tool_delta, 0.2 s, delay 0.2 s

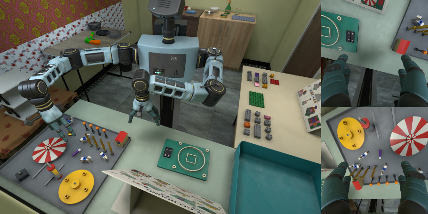R -437 600 476, 14 99 -10, -78 17 60, 112, tips 19 -66 131, 19 66 131, -19 66 131, -19 -66 131. L -72 593 540, 0 100 0, -99 0 11, 112, tips 19 66 131, 19 -66 131, -19 -66 131, -19 66 131. Base. Camera 1575, 0 69 73, 100 -1 0

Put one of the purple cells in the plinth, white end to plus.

R499506536500500500479t500513500i500488500m500488500r500512500 L500500500500500500500 B500500500
